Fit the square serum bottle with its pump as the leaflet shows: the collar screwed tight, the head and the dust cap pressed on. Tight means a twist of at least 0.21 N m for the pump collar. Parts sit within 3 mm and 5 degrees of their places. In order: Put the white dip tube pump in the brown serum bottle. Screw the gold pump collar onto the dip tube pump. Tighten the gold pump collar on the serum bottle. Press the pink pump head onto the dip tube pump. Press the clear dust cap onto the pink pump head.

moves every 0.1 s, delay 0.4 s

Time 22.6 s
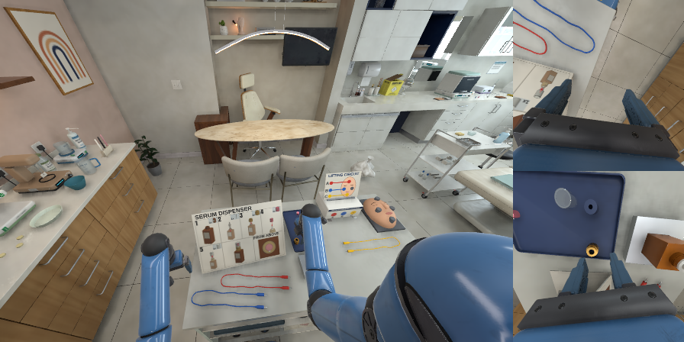C540 R555704365499600505543505410041e550653283 L419689318500600500405500469094e439654245

R498514503499483500500
R499514502499484500500
R500514501499484500500
R500514500500485500500
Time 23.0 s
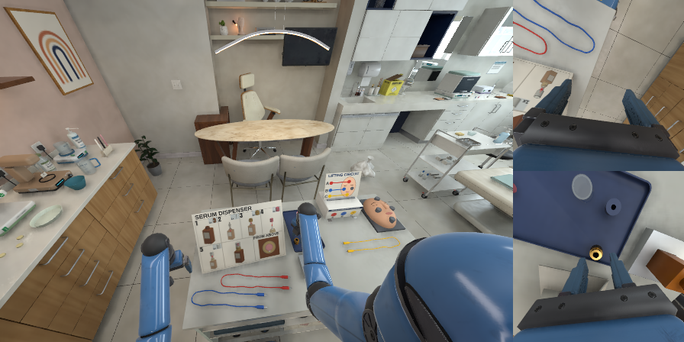C540 R555710368500600502565501424041e549652287 L419689318500600500405500469094e439654245

R500513500500488500500
R500509500500491500500
R500505500500495500500
R500502500500498500500
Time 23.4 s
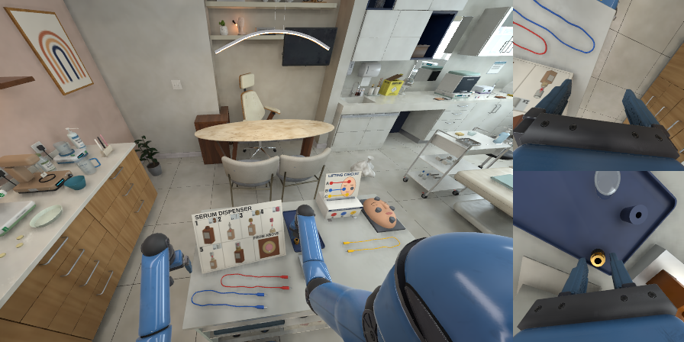C540 R554716369500600500581500442041e549651289 L419689318500600500405500469094e439654245

R500501500500499500500
hold
hold
R500501500
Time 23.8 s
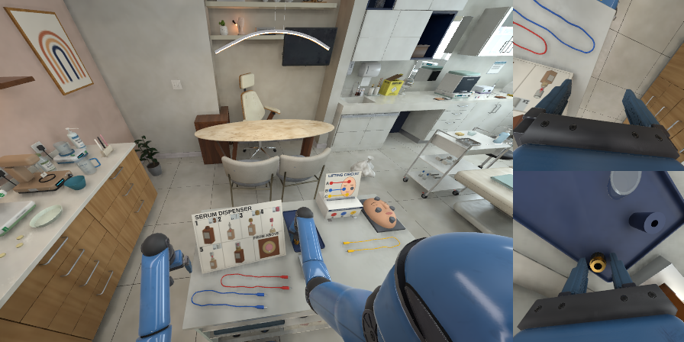C540 R554719369500600500586500449041e550651290 L419689318500600500405500469094e439654245

R500502500500500499460
hold
hold
R500502500500501500500
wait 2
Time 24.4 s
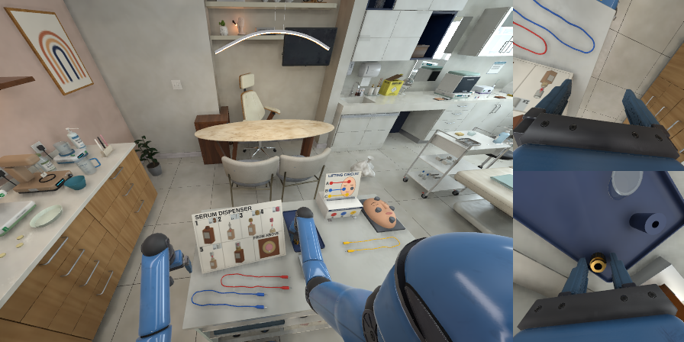C540 R554719369500600500587500450041e549651290 L419689318500600500405500469094e439654245

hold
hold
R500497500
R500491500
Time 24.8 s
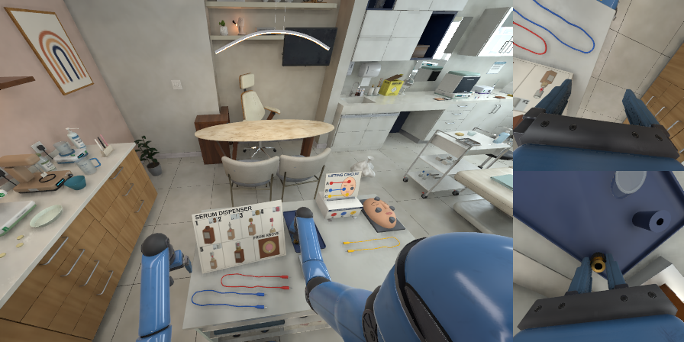C540 R554719369500600500586500449028e550651290 L419689318500600500405500469094e439654245

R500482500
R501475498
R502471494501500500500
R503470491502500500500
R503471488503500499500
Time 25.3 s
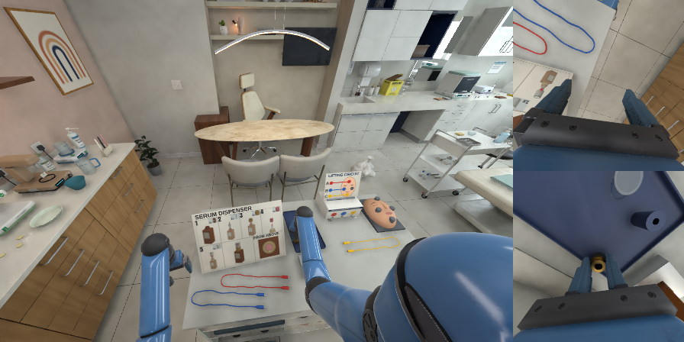C540 R554715369500600500586500449028e549651289 L419689318500600500405500469094e439654244

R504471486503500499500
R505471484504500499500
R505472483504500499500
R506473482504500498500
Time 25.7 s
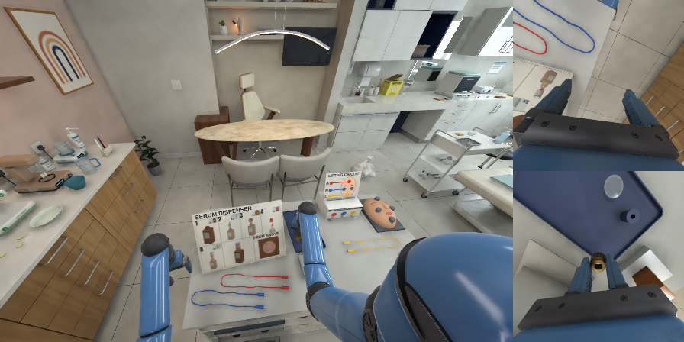C540 R555704367501600503586501449028e549652286 L419689318500600500405500469094e439654245

R508476481503500498500
R509483477502500499500
R510489473502500500500
R511492471502500500500
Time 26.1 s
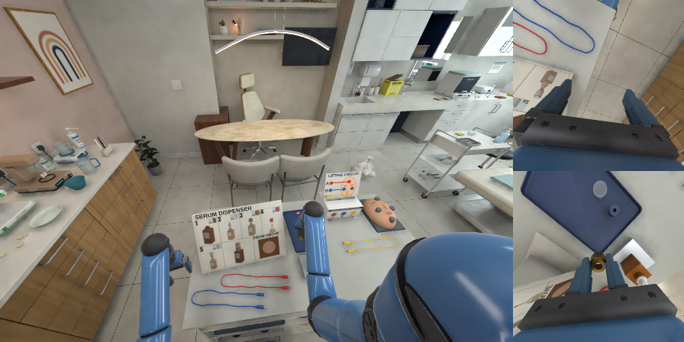C540 R557691359502600510586503450028e549654278 L419689318500600500405500469094e439654245

R511494471501500499500
R511498474
R510502479
R507504486499500500500
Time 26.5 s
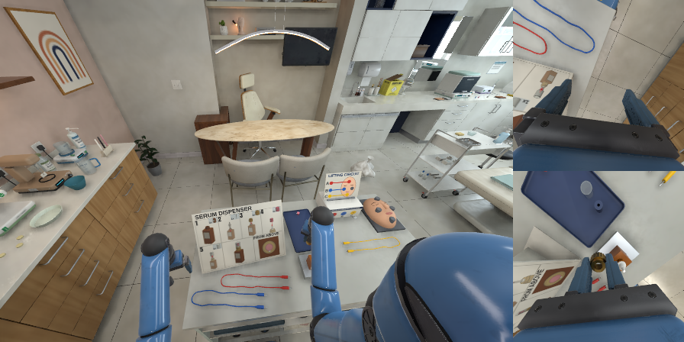C540 R562684347503599514586504450028e549656266 L419689318500600500405500469094e439654245

R504504492498500501500
R501506496496500501500
R500508499495500501500
R500509500495500501500
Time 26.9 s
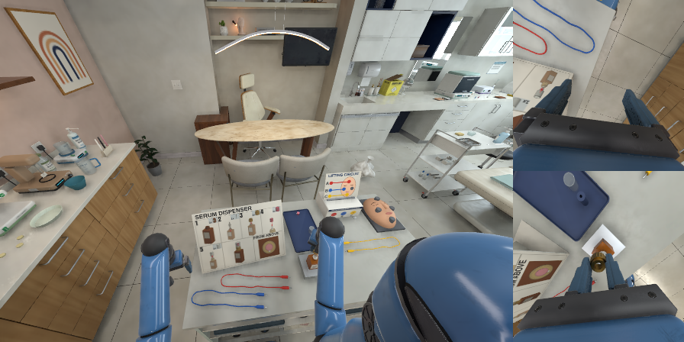C540 R566684338504599514586504450028e548657258 L419689318500600500405500469094e439654245

R500510500495500502500
R500509500495500501500
R500508501496500501500
R500507501497500501500
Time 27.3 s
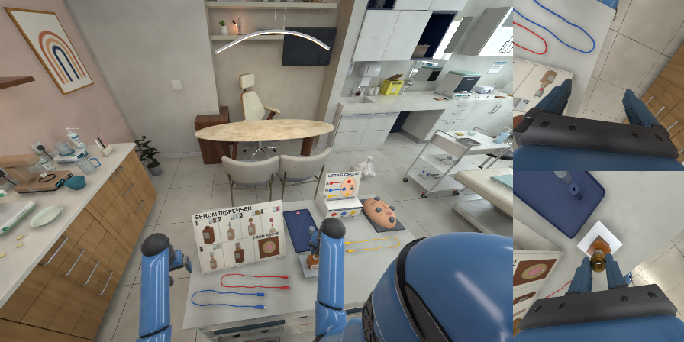C540 R566687337503600509586502450028e548657259 L419689318500600500405500469094e439654245

R500505501
R500502500499500500500
R500500500
hold
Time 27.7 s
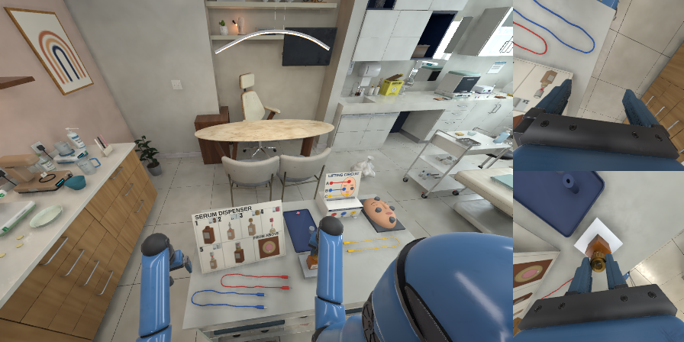C540 R566691337501600502586500450028e549657262 L419689318500600500405500469094e439654245

hold
R500501500
hold
R499503499
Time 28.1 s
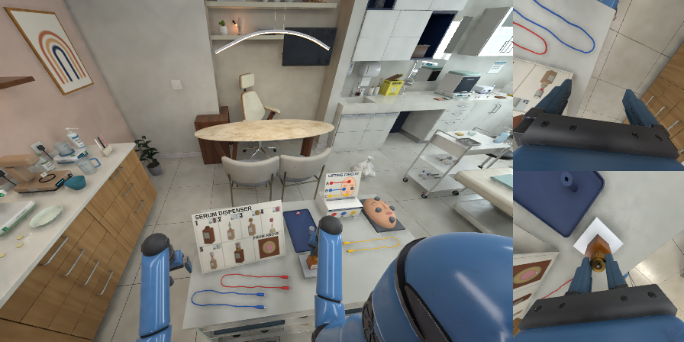C540 R566691337500600500586500450028e549657263 L419689318500600500405500469094e439654245

R499504499
R499504500
R500504500
R500504500
R500504500
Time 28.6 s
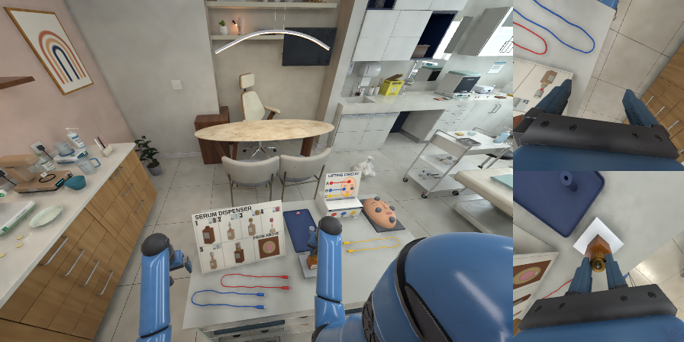C540 R566693337500600500586500450028e549657262 L419689318500600500405500469094e439654245

R500504500
R500505500
R500506500
R500507500
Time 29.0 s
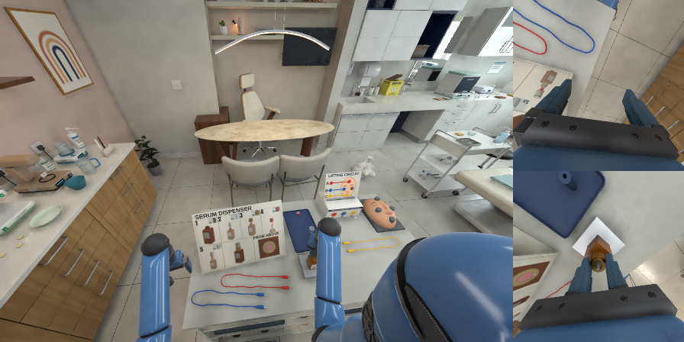C540 R566694337501600500586500450028e549657262 L419689318500600500405500469094e439654245

hold
hold
hold
R499507500500517501504
R499506500500535501500
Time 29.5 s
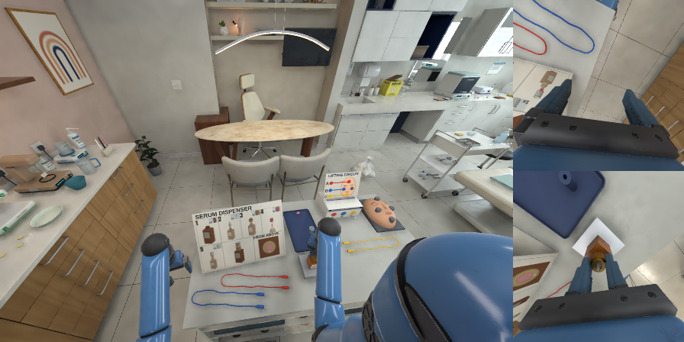C540 R566694338501600501586500450028e549657263 L419690319500600500405500469094e439654245

R499506500499541501500
R500506500499542501500
R500506500500542500500
R500506500500542500500
R500506500500542501500
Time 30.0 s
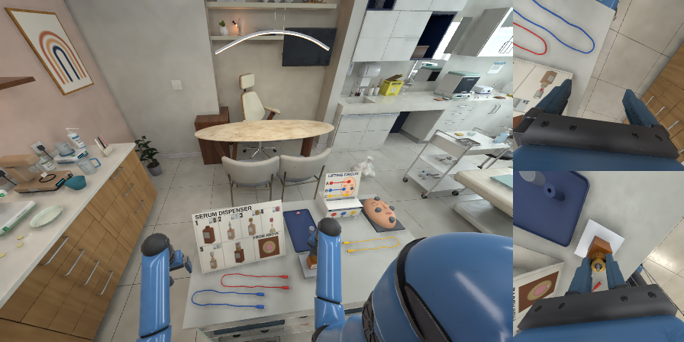C540 R566694338501600501559500419028e549657263 L419689318500600500405500469094e439654245

R500506500500542501500
R500505499499541501500
R500505499499541501500
R500505499499542500500
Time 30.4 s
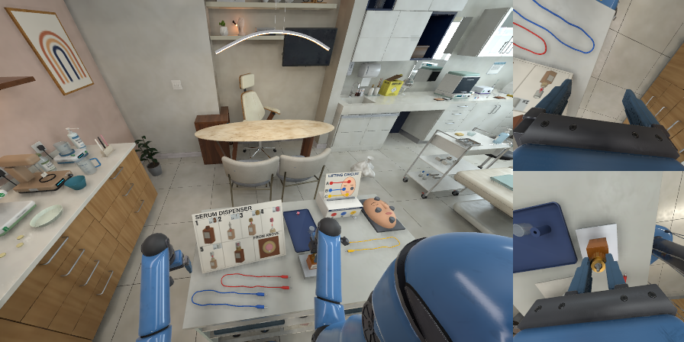C540 R566695338501600501508501400028e549657263 L419689319500600500405500469094e440654245

R500505499499542500500
R500505499500542501500
R500505499500542501500
R500505499499542501500
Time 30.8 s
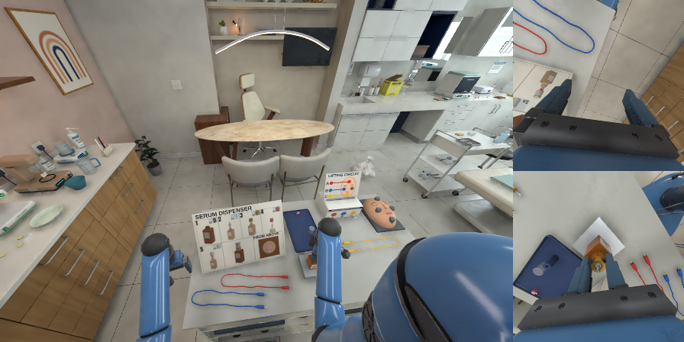C540 R566695338501600501442501419028e549657262 L419689318500600500405500469094e439654245

R500505499499542501500
R500505499499542500500
R500505499499542500500
R500505499500542501500
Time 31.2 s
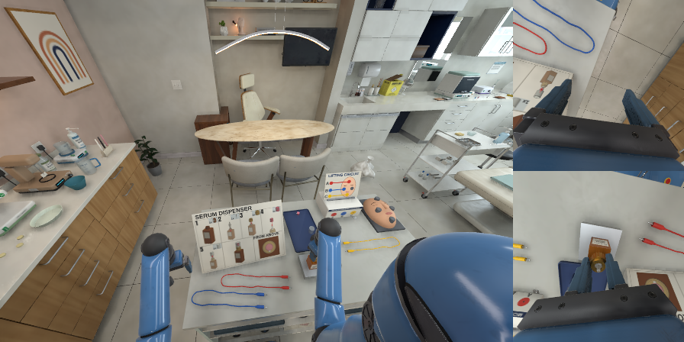C540 R566695338500600501405501469028e549657262 L419689318500600500405500469094e439654245

R500505499500539501500
R500505499499524500500
R499505499499509500500
hold
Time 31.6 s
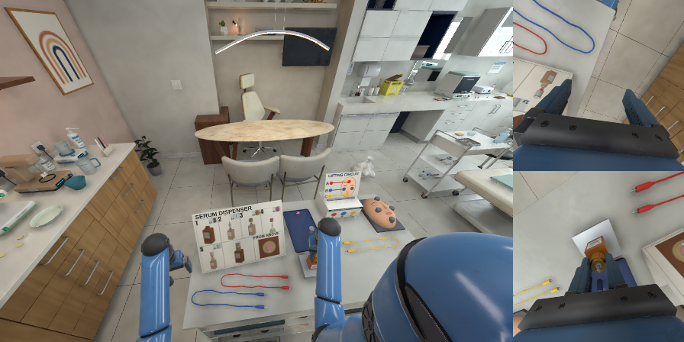C540 R567695338501600501403501523028e549657263 L419689318500600500405500469094e439654245

hold
R500504499500518501500
R500504499500536501500
R500504499499542501500
